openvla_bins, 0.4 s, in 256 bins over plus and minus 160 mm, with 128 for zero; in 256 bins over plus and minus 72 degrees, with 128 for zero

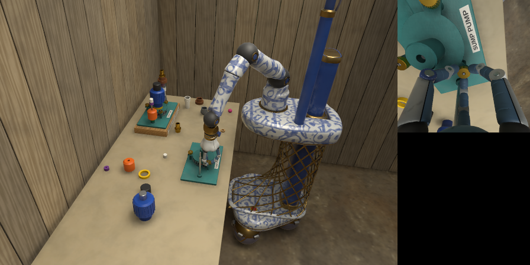R 50 144 1490, -3 81 58, 49 52 -70, 22, tips 0 -19 146, 16 9 146, -16 10 147. Base. Camera 1042, 3 -82 -57

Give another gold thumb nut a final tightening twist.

128 128 128 127 141 138 8 128 137 124 118 123 122 138 122 122 128 128 128
